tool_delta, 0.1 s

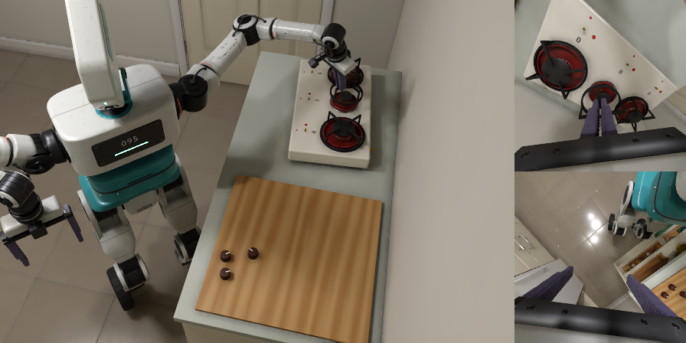R -515 1169 636, 0 100 0, 87 0 50, 128. L 296 1263 1327, 23 96 17, -59 0 81, 6. Base. Camera 1452, 0 80 60, 100 0 0

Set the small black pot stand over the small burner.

R500500500 L502508527500499499494 B500500500
